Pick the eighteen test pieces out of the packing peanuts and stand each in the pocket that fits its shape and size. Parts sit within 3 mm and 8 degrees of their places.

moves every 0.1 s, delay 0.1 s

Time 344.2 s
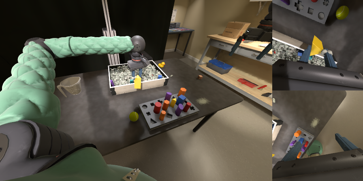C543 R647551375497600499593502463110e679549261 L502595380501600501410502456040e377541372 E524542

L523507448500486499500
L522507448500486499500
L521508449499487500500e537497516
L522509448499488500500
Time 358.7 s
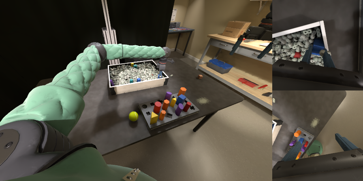C543 R646550374497600499593502463110e678549261 L556624432501600501476501403033e437552390 E524542

hold
hold
hold
hold
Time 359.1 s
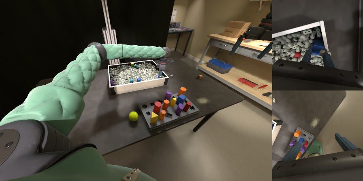C543 R646550374497600499593502463110e678549261 L556624432501600501476501403033e437552390 E524542

hold
hold
hold
hold
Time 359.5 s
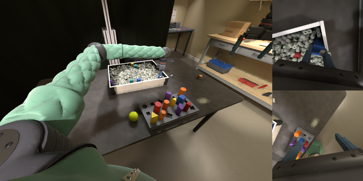C543 R646550374497600499593502463110e678549261 L556624432501600501476501403033e437552390 E524542

hold
hold
hold
hold
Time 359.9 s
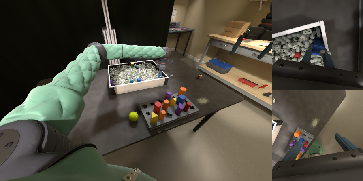C543 R646550374497600499593502463110e678549261 L556624432501600501476501403033e437552390 E524542

hold
hold
hold
hold
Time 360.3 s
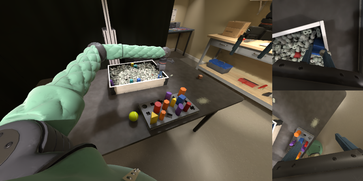C543 R646550374497600499593502463110e678549261 L556624432501600501476501403033e437552390 E524542

hold
hold
hold
L499492500e508497500
